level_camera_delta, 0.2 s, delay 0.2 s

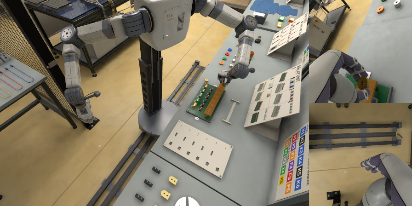R -401 809 605, -21 71 67, 21 71 -68, 96, tips 15 -12 123, 21 106 124, 4 106 125, -13 107 122, -28 104 102. L 467 826 842, 0 100 0, 20 0 -98, 19, tips 15 -29 124, 24 -63 126, 6 -63 125, -10 -43 56, -22 -42 51. Base. Camera 910, -1 78 63, 100 2 0

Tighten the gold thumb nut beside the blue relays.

R500500500t500500500 L500500501500404500519t500509500i500490500m500490500r500502504l500501503
